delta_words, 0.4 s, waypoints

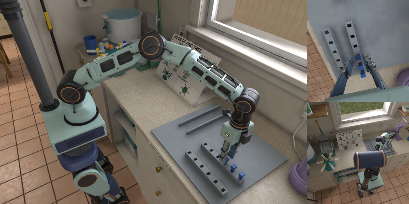R 292 704 524, 0 100 0, 86 0 51, 36. Base. Camera 793, 0 63 78, 100 0 0

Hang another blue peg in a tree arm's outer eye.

R down 7 tipaway 0 B500500500
